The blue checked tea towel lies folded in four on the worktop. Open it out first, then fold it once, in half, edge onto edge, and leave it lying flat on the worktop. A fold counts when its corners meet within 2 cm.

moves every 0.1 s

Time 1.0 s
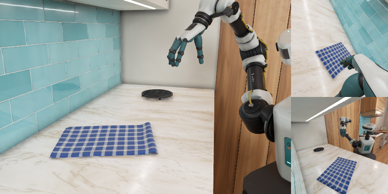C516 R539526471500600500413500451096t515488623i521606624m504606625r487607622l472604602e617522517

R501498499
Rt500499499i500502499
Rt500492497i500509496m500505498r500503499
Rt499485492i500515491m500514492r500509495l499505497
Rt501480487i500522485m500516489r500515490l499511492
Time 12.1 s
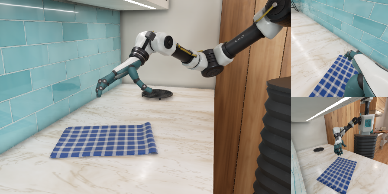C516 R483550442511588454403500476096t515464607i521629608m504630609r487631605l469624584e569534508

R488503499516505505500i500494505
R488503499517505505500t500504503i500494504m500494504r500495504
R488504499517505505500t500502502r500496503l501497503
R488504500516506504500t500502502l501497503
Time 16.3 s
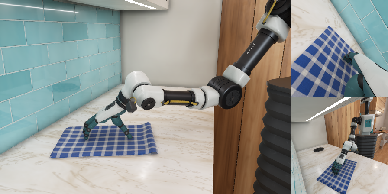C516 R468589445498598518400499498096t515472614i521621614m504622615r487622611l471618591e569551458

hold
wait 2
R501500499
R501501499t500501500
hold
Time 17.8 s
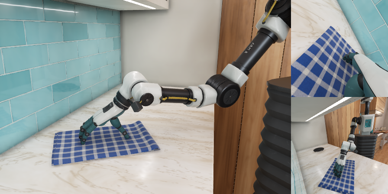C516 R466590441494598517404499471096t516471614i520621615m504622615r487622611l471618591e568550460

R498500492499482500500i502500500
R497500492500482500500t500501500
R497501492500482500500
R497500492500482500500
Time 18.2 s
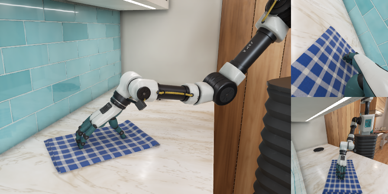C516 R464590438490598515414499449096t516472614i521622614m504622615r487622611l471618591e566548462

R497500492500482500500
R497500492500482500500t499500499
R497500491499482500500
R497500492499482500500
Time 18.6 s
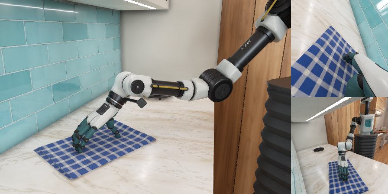C516 R462590435487598512429499429096t513473614i521622614m504622615r487622611l471618591e562545462

R498500492500482500500
R498500492500482500500t504500499
R497499492500482500500i501499500
R497500492500483500500t505499499
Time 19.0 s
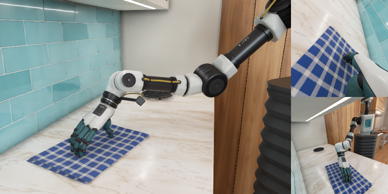C516 R460590432485598508448499414096t511473614i521622614m504622615r487622611l471618591e556540461

R497500492500483500500t506499499
R498500492500483500500t506498499i501499501
R499500495500489500500t505497499
R501499498t505498499
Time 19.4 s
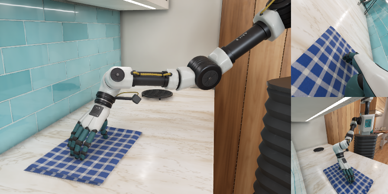C516 R459590429483598505467500406096t516472613i521621614m504622615r487622611l471618591e550533458

R502494500
R503487500t501500500
R502474500t498500499i500499500r500497503l500497503
R502463500t497503501i499498501m500499500r500494505l500495505
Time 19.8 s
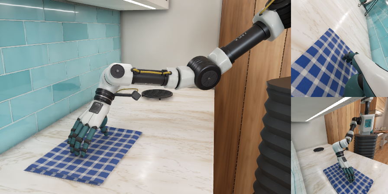C516 R459586429483598505468500405096t518470613i522620615m504622615r487622612l472618592e551534460

R501458500t497507504i499496502m500498501
R502462500t498511506i499494503m500496501
R501475500t499512506i500494502m500496501r500505496l500504496
R501489500i500497501l500505495
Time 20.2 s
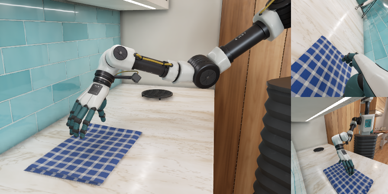C516 R459572429483598505468499405096t515481618i521614618m504618616r487618615l472614595e550533461

Rt500491495i500507496m500504499
Rt500488494i500508496
hold
Ri500501500m500499500
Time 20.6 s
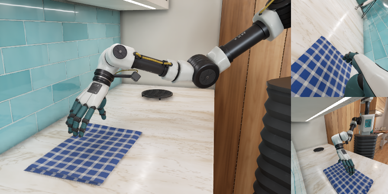C516 R459572429483598505468500405096t515473614i521621614m504622615r487622612l472616593e550533461

Rt500502502i498497504m500488503r500491503l499501499
Rt502508505i496491507m500446495r500457504l501481511
Rt500512507i495486508m501431474r501426480l504443508
Rt499512507i496488506m502444460r502434456l507427480
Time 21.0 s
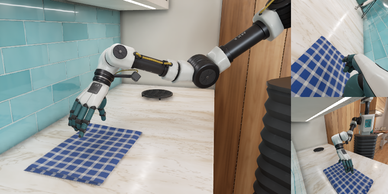C516 R459572429483598505468500405096t516477617i518615619m504584616r488592617l473604602e550533461

Rt501508504r500466456l505449457
Rl502481461
Rt500501501m501498493r501499494l500498484
Rr501500498l501500497
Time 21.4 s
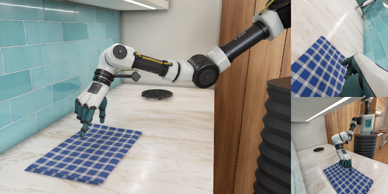C516 R459572429483598505468500405073t517487623i515606624m506545579r489541570l478539564e550533461

R502498498t499507501i500497501r501499496l501500497
R506497488503502503500t499514502i500488502
R510497475507505507500t500515502
R514497467509507509500i500487500
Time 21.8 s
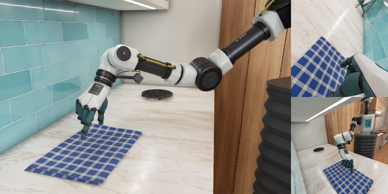C516 R460572425480597510465502406056t515498624i515595626m506544575r490540566l479539560e553536458

R514497466509508511500t500505500i500489500
R514496468508509512500i500489500
R513497469507509512500t499501498i500488500
R513497469506508512500t500508499i500490500
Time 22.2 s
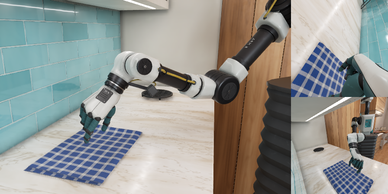C516 R464571414468592522454506411044t515504625i515583626m506544575r490540566l479539560e563543444

R513497469505507513500t500511500i500495500
R513498468505507514500t500511500i500497500
R513498468505507514500t500501500i500496499m500500499
R514498468505506514500t500508499i501487498m500500498r500501498l500501498
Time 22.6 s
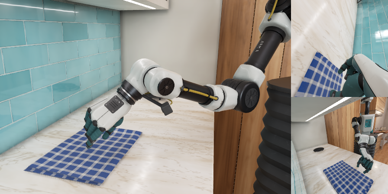C516 R469570400454582534444502417029t515515625i515574625m506544575r490540566l479539560e574547431

R513497470504504514500t500504500i499500500m500499500r500501500l500501500
R509498479503502510500t500501500i500503501m500500501
R505498491t500501500i500506501m500500501r500500501l500500501
Ri500502500
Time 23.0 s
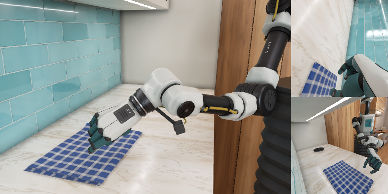C516 R472569391445574539440498420025t515518624i515573626m506544575r490541566l478540560e581547424

Rt500501500
hold
R501501500498500499500
R501507500493498497500
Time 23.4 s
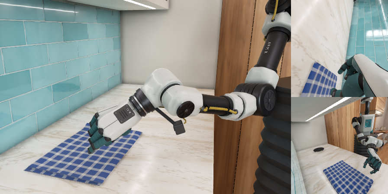C516 R472570392445575538441497420025t515519624i515574625m506544575r490541566l478539560e581547425

R501514501491497496500
R501522501493497497500
R501526501498499499500
R502526499503501501500
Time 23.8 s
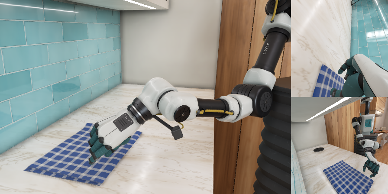C516 R472579392448580530443493418025t515519624i515574625m506544575r490541566l478539560e581549429

R502522499506502503500
R502518498507502503500
R502513498506502503500
hold
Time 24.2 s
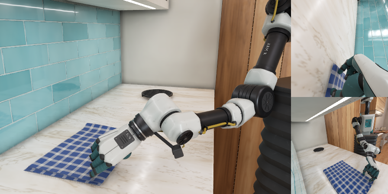C516 R472587392446575538441498420025t515519624i515574625m506544575r490541566l478539560e582549427

hold
hold
hold
R502499501t500502500i500498500
R502499502t501507499i501493499m500500498r500500499l501500499
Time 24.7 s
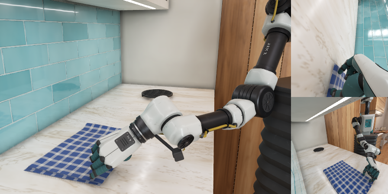C516 R472587392445575538440498420024t515519624i515574625m506544575r490541566l478539560e582549427

R503499502t500505500i500495500m499500500r500499500l501500500
R503499502t500504500i500496500
R503499502t499502500i499497500m500500501
R503499502t500503500i500496500
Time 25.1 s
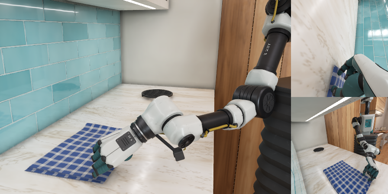C516 R472587393445574538440498420016t515525624i515569625m506543574r490540566l479539559e583550428

R503499502t500503500i500495500
R503498502t500503500i500495500
R503498503t500503500i501495500
R503499503t500509500i501494500
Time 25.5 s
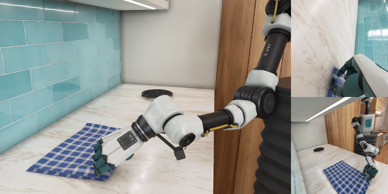C516 R473587394445575538440498420010t515528624i515564626m506543574r490540566l479539559e583551429

R503499502t500503500i501494500
R504499502t500503500i501494500
R504499502t500503500i501493499
R503499502i501493499
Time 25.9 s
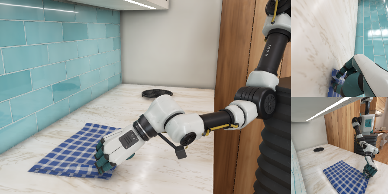C516 R474587395445574538440498420003t515533624i516559626m506543574r490540566l479539559e584551429

Rt500504500i501493499
R502498501t500504500
R502494502499502500500t500505500i501495500
R502488504497504499500t500505500i501494499
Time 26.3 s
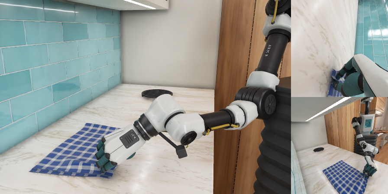C516 R474587395446575538440497420000t515536625i517555626m506543574r490540566l479539559e585552430

R502480507494506498500t500506499i501493498
R503477508493507497500t500508500i501492498
R503484506t501512497i501491497m500500499r500501499
R502492502498502499500t501520493i502483494m500500497r500500497l500500497
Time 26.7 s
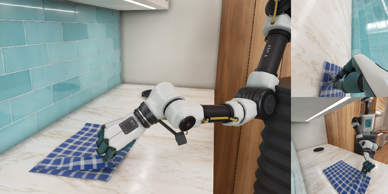C516 R475581398451579537434494425000t515536627i517552626m506543574r490540566l479539559e585552430

R501497500500501500500t502526489i504476489
Rm500500497r500500497
Rm500500497r500500497l500500498
Rm500500497r500500497l501501498
